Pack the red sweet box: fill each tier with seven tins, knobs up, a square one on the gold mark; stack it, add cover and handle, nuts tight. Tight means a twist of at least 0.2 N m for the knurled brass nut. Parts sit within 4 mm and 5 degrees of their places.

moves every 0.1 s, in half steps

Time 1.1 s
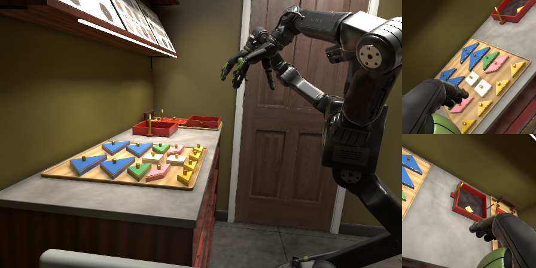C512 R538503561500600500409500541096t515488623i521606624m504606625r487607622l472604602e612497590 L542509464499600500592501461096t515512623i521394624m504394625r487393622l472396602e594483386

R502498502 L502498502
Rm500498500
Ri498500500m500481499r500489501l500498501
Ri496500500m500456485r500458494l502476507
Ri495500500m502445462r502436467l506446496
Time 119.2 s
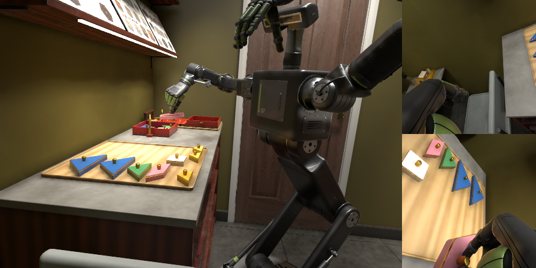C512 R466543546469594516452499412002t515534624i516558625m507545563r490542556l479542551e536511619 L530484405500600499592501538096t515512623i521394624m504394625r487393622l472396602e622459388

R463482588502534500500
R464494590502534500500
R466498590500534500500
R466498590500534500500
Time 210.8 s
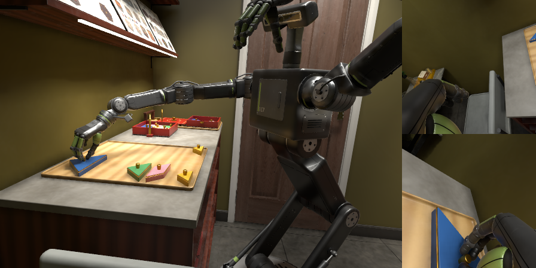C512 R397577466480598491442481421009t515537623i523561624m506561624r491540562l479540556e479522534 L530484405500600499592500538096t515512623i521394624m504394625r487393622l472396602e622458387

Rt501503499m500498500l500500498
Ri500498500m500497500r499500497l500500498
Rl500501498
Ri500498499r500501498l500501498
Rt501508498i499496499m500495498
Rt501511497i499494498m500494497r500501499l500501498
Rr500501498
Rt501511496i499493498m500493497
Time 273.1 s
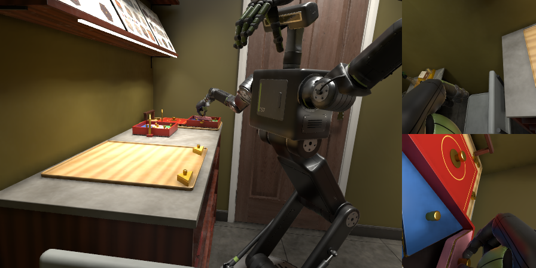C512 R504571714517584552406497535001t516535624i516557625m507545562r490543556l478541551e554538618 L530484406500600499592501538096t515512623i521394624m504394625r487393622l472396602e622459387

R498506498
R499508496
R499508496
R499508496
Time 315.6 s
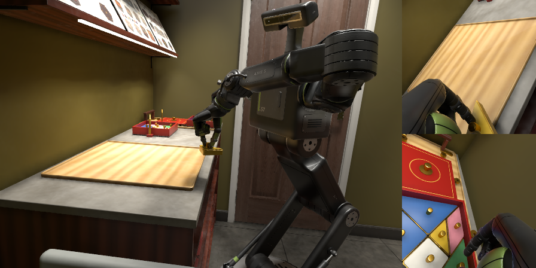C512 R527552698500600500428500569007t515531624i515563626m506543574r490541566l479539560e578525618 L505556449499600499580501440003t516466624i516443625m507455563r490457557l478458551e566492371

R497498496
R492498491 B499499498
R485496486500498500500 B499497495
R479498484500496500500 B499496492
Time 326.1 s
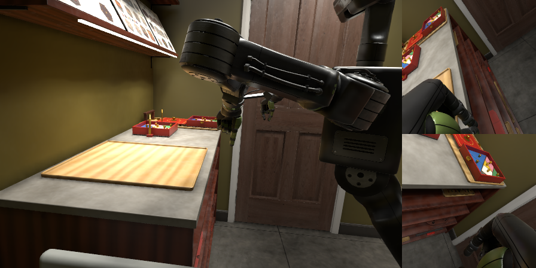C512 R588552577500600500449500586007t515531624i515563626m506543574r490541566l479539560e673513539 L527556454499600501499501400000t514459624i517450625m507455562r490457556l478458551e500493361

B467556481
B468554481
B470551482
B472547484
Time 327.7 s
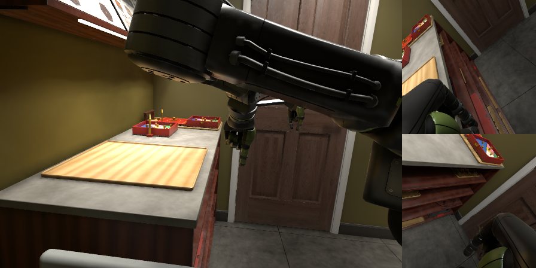C512 R603552523501600500460500592007t515531624i515563626m506543574r490541566l479539560e684513471 L528556408499600501488501401000t514459624i517450625m507455562r490457556l478458551e490493316

hold
hold
hold
B499495507
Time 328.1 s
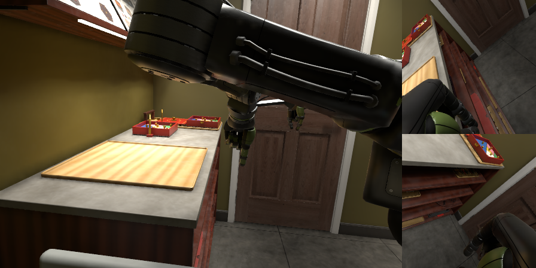C512 R603552523501600500460500591007t515531624i515563626m506543574r490541566l479539560e684513471 L528556408499600501488501401000t514459624i517450625m507455562r490457556l478458551e490493316

B497483522
B495469539
B494459550
B493457553
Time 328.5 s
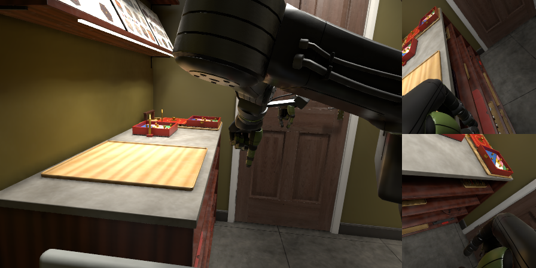C512 R593552530501600501449500586007t515531624i515563626m506543574r490541566l479539560e681513486 L533556407499600501500501400000t514459624i517450625m507455562r490457556l478458551e504493312

B494462547
B496474533
B498489514
hold
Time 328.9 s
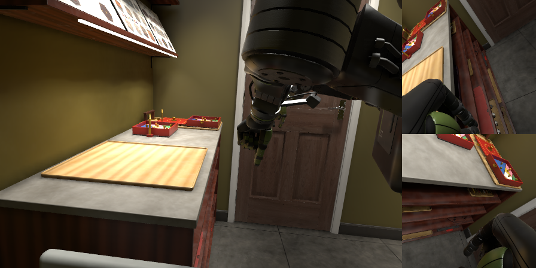C512 R587553535500600500442500582007t515531624i515563626m506543574r490541566l479539560e676513501 L537556408499600500508500400000t514459624i517450625m507455562r490457556l478458551e518493309

hold
hold
hold
hold
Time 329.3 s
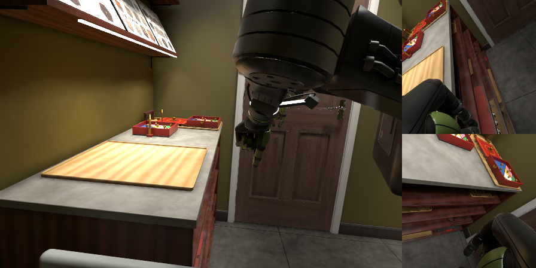C512 R586552534501600500442500582007t515531624i515563626m506543574r490541566l479539560e676513500 L536556407499600501508501400000t514459624i517450625m507455562r490457556l478458551e517493310

hold
hold
hold
hold
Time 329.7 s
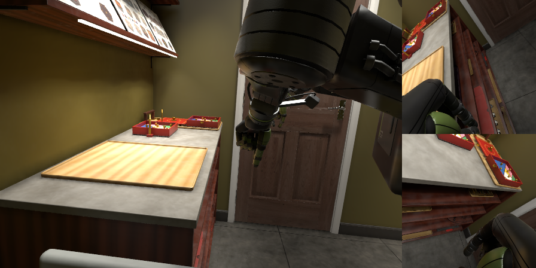C512 R586552535501600500442500582007t515531624i515563626m506543574r490541566l479539560e676513500 L536556407499600501508501400000t514459624i517450625m507455562r490457556l478458551e518493310

R502498498 Li502509497
Lt501495499i501502500m500502504
Lt500514503i500483503m499503521r500500502l500500501
Lt499532503i502464503m498485550r500501504l501501503
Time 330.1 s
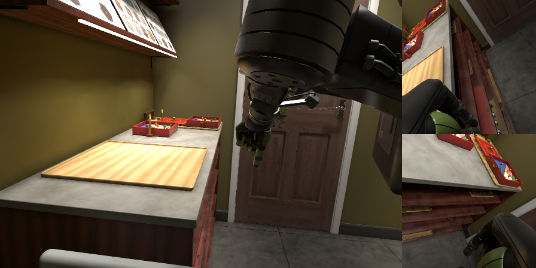C512 R587553535501600500442500582007t515531624i515563626m506543574r490541566l479539560e676513500 L536556408499600500508501400000t514465626i517443627m506459575r490457557l478458551e518493310

Lt500547500i505449499m499453556r500502507
Lt502535498i505462497m501436539r500502507l501502507
Lt501525496i505481497
Li503490497m501477501r500501503
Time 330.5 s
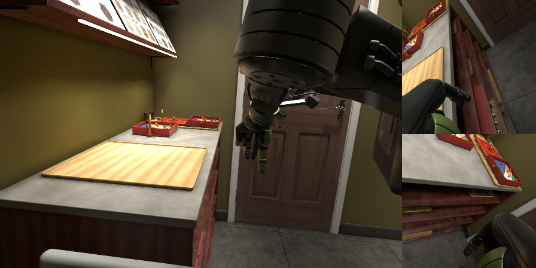C512 R587552535501600500442500582007t515531624i515563626m506543574r490541566l479539560e677513500 L536556407499600501508501400090t516505625i522401626m506400626r490460564l479461557e518493310

Lm500493500r500500502l500500502
Lt500503499m500498500
hold
L501504496t500485501i500514501m500511500
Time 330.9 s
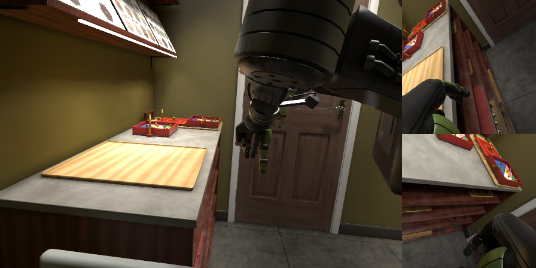C512 R587552535501600500442500582007t515531624i515563626m506543574r490541566l479539560e677513500 L536556407499600501508501400096t515512623i524394624m506394625r490460566l479461559e518493310

L501514496500502500500t500484501i500515501m500512500
L501530492500506500500t500486501i500513501m500512500
L500546490500508500500t500488500i500511500m500512500
L501560486500508500500t500486500i500512500m500512500
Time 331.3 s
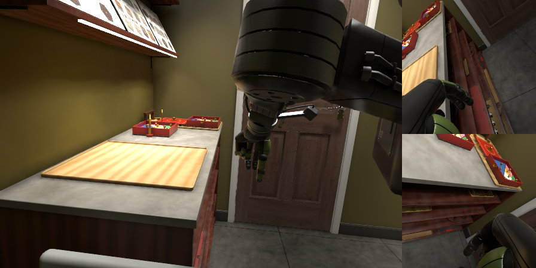C512 R587552535501600500442500582007t515531624i515563626m506543574r490541566l479539560e677513500 L536563406499600500504500400070t515495625i524411626m506408625r490460566l479461559e517497309

L503572481500510500500t500487500i500510500m500512500
L506582477502510500500t500489500i500511500m500512500e497544492
L507588472500510500500t500491500i500511500m500512500
L509590470500508500500t500497500i500506500m500511500
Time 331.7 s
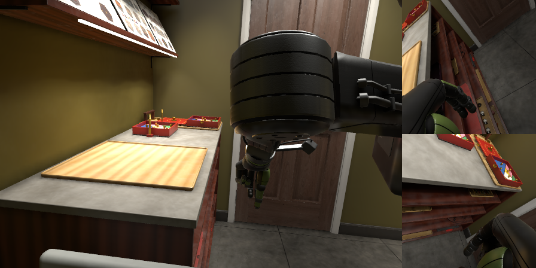C512 R587552535501600500442500582007t515531624i515563626m506543574r490541566l479539560e676513500 L538582401499600500496500400037t515478625i524428626m506426625r490460566l479461559e516506308

L508590468t500498500i500505500m500505500
L509590462m500501500
L512588457500498500500t500494499i499505499m500501499r500500499l500500499
L516586452500494500500t500499500i500502500m500502500r500500501l500501500
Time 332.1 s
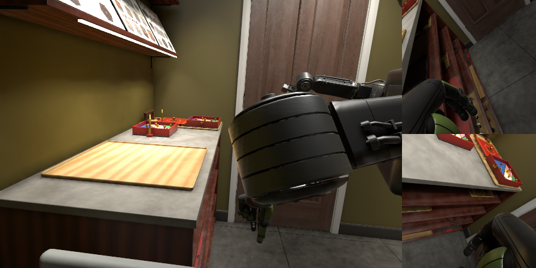C512 R587552535500600500442500582007t515531624i515563626m506543574r490541566l479539560e676513500 L540602393499600500496500400030t515476624i523432625m506430625r490460565l479461559e517519303

L519580448502488500500t500495499i500503499m500504499r500500499l500500499
L522574443502482502500t500501500i500498500m500501500r500500501l500500501
L523572439500480502500m500499500
L525572434500478500500
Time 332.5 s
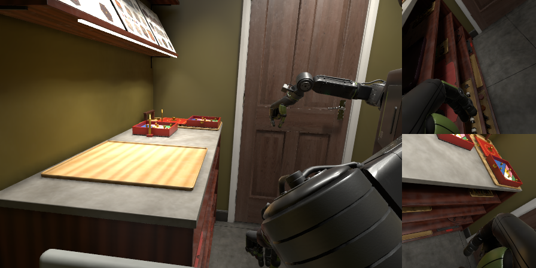C512 R587552535500600500442500582007t515531624i515563626m506543574r490541566l479539560e676513500 L544619381499600500509500400029t515475624i523431625m506431625r490460566l479461560e525534293

L524568433500474500500
L524566433500474502500
L522564431500474502500e553530456
L521562427500472500500e551522458
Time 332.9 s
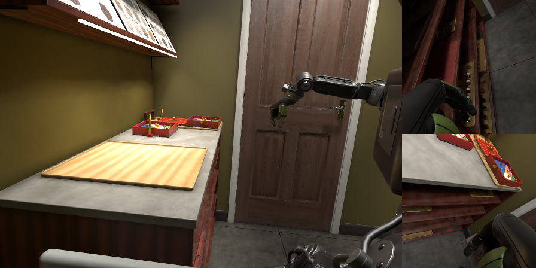C512 R587552535500600500442500582007t515531624i515563626m506543574r490541566l479539560e676513500 L549632369499600500526500403030t515476624i523431625m506431625r490460566l479461560e537542282

L519560425500472500500e550518462
L519560425500474502500
L516560424500478502500
L513560424500480500500
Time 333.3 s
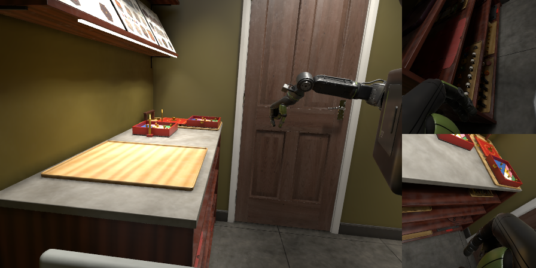C512 R587552534500600500442500582007t515531624i515563626m506543574r490541566l479539560e676513500 L553647350499600500546500411030t515476624i523431625m506431625r490460566l479461560e547546274

L508558423500482500500
L506558422500484500500
L504558420500488500500
L502558422502490500500e523514494
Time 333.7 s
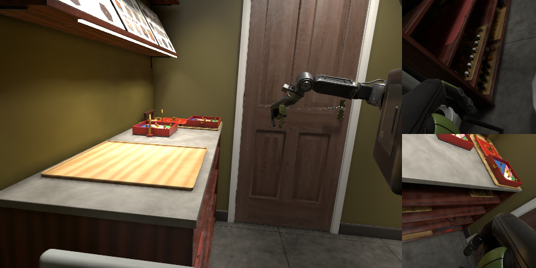C512 R587552534500600500442500582007t515531624i515563626m506543574r490541566l479539560e677513500 L554659334499600500555500416030t515476624i523431625m506431625r490460566l479461560e555548270

L498558425500492502500
L497556429500494500500
L496548436500496500500
L496540446
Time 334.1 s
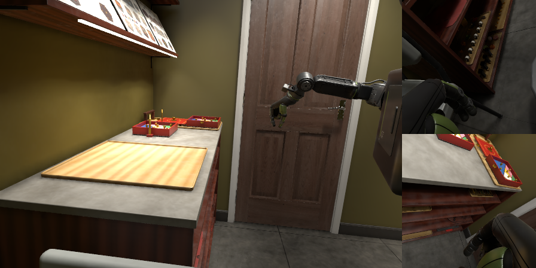C512 R587552534500600501442500582007t515531624i515563626m506543574r490541566l479539560e676513500 L553671319499600500558501419030t515476624i523431625m506431625r490460566l479461560e559552270

L496530458500498500500
L496522468
L496514480
L498508490
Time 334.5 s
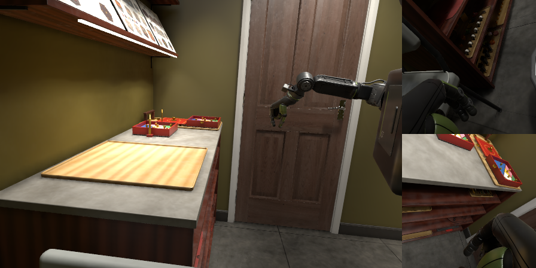C512 R587552534500600501442500582007t515531624i515563626m506543574r490541566l479539560e676513500 L552675313499600500559501419030t515476624i523431625m506431625r490460566l479461560e560555272

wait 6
L500498500
hold
hold
hold
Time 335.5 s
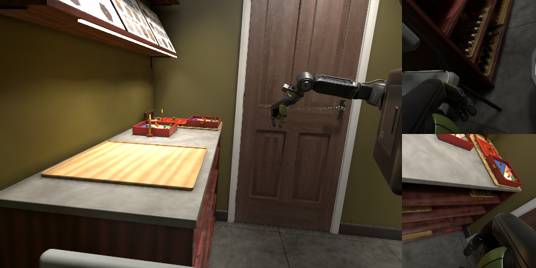C512 R587552534500600501442500582007t515531624i515563626m506543574r490541566l479539560e676513500 L552675313499600500559501419030t515476624i523431625m506431625r490460566l479461560e560555272

hold
L499502496498498500500
L501504492494498499500
L504508487491500498500
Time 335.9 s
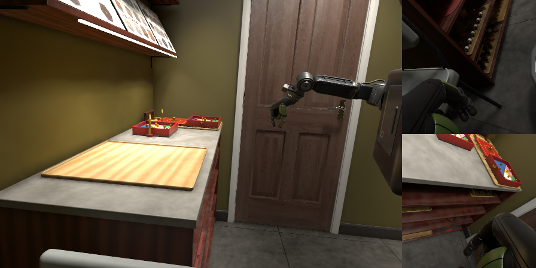C512 R587552534500600501442500582007t515531624i515563626m506543574r490541566l479539560e676513500 L553676312499600497559498420030t515476624i523431625m506431625r490460566l479461560e560555272

L505510483489500498500
L506512479487500496500e495502505
L508512476485500495500
L509514474484500493500
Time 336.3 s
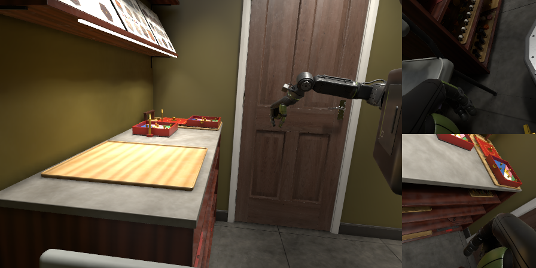C512 R587552534500600501442500582007t515531624i515563626m506543574r490541566l479539560e676513500 L554679306502599487559488420030t515476624i523431625m506431625r490460566l479461560e560555272

L517514470482500491500
L521514470482502489500
L527514471481504487500
L531512472483504485500
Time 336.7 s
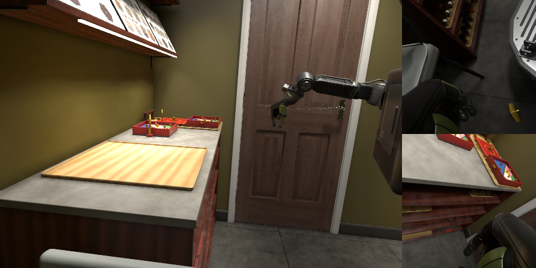C512 R587552534500600501442500582007t515531624i515563626m506543574r490541566l479539560e677513500 L560682300511596474556473422030t515476624i523431625m506431625r490460566l479461560e560556273

L534510475486504480500e502502500
L537508479488504478500e504504499
L542506484492506477500e502504502
L543502492496506478500e500504502
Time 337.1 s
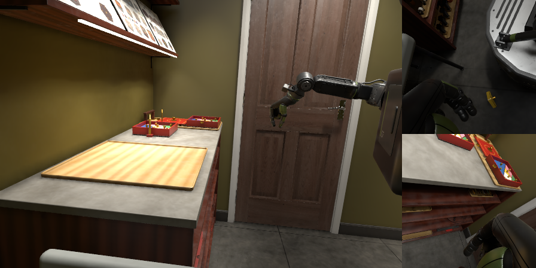C512 R587552534500600501442500582007t515531624i515563626m506543574r490541566l479539560e677513500 L569684295524591466548458422030t515476624i523431625m506431625r490460566l479461560e560556273

L542500498500506478500e500504502
L542498507504504479500e501504504
L537496515509504480500e501504504
L533494522511504482500
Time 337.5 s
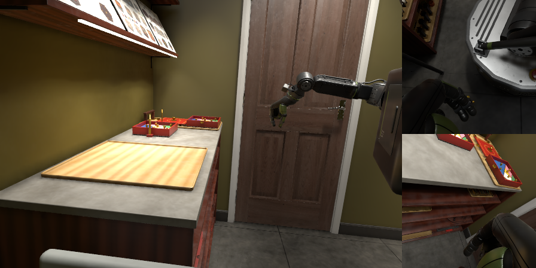C512 R587552534500600501442500582007t515531624i515563626m506543574r490541566l479539560e676513500 L578683297537588469538455419030t515476624i523431625m506430625r490460566l479461560e561557273

L525492528516502485500
L518490531519500490500e502504502
L510492535522498496500e500504502
L499492541524496500500e501506504
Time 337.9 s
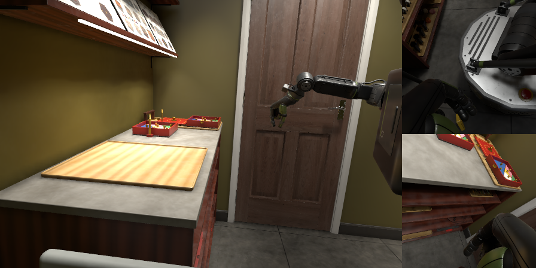C512 R587552534500600501442500582007t515531624i515563626m506543574r490541566l479539560e676513500 L582682305542589481536465414030t515476624i523431625m506430625r490460566l479461560e561558274

L489492541523496504500e501504504
L482494534520494509500e500504502
L475496531519492513500e500504502
L471496528515492517500e502504502
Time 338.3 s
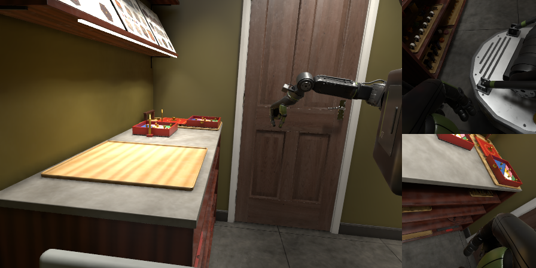C512 R587552534500600501442500582007t515531624i515563626m506543574r490541566l479539560e676513500 L578680313536593496542480411030t515476624i523431625m506430625r490460566l479461560e561559274

L466496523512492520500e502502502
L462498517510492521500e502504502
L461500509506490521500e500504502
L460502503504490520500e500504502
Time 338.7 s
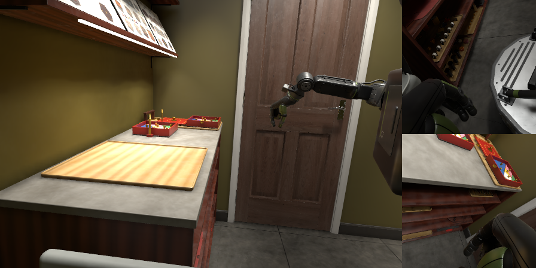C512 R587552534500600501442500582007t515531624i515563626m506543574r490541566l479539560e676513500 L569680317521598504550493414030t515476624i523431625m506431625r490460566l479461560e561560275

L461502499500490520500e502504502
L463502497498492521500e502502502
L468502494497492517500e502502502
L470502491497494515500e500502502
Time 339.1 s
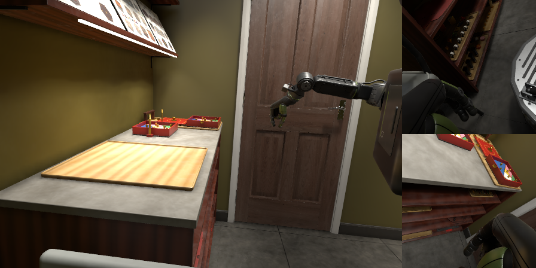C512 R587552534500600501442500582007t515531624i515563626m506543574r490541566l479539560e676513500 L561681316508600504556499417030t515476624i523431625m506431625r490460566l479461560e561560275

L476500490494494513500e500502500
L480500491494494511500
L484500493496496509500
L489500494497498507500
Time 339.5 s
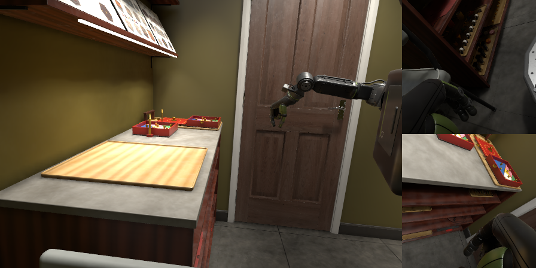C512 R587552534500600501442500582007t515531624i515563626m506543574r490541566l479539560e676513500 L556681314500600500559500419030t515476624i523431625m506430625r490460566l479461560e562560275

L495500495
L498500498
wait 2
L500500500
R500504500 L500506500
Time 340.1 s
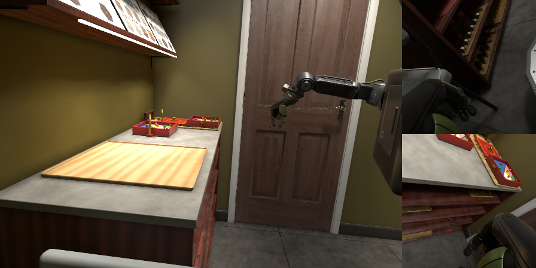C512 R587552534500600501442500582007t515531624i515563626m506543574r490541566l479539560e676513500 L556682314499600500559500419030t515476624i523431625m506430625r490460566l479461560e562561275

R500512500e500512500 L500512500e494514503
R498520500e500522500 L500518500e494520501
R498526498e498530500 L500526500e498526498
R500528498e500534500 L498530498e500532498
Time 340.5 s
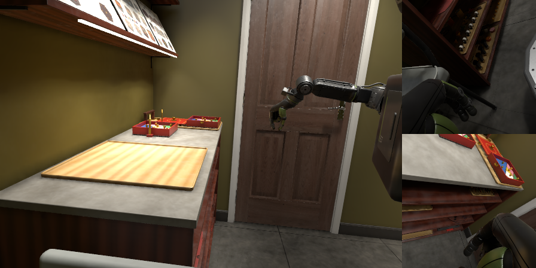C512 R587556534500600500442500582007t515531624i515563626m506543574r490541566l479539560e676517500 L556685314499600500559500419030t515476624i523431625m506430625r490460566l479461560e561565276

R500536500e500540500 L500538500e500538500
R500542500e500540500 L500542500e500544502
R498548500e500540500 L498548500e503548506
R500550500e502540500 L498548500e503548506
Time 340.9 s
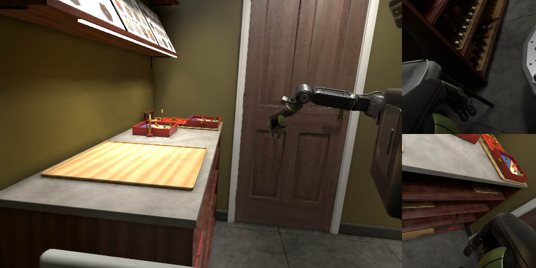C512 R587566534501600500442500582007t515531624i515563626m506543574r490541566l479539560e677526500 L556695314499600500559500419030t515476624i523431625m506431625r490460566l479461560e562574276

R498540500e500540500 L500542500e500544502
R500540500e500542500 L500540500e500542500
R498540500e500542500 L498540498e500542500
R498540500e500540500 L500540500e500542500
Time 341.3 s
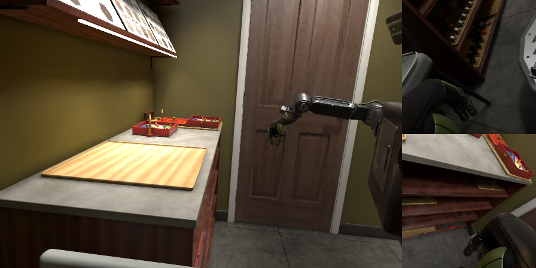C512 R587575534500600501442500582007t515531624i515563626m506543574r490541566l479539560e677535500 L556705314499600500559500419030t515476624i523431625m506431625r490460566l479461560e562583277

R498540498e500540500 L500540500e500542500
R498538498e500542500 L500538500e500540498
R498538500e500542500 L498540500e500542500
R500538500e500540500 L498540498e500540500
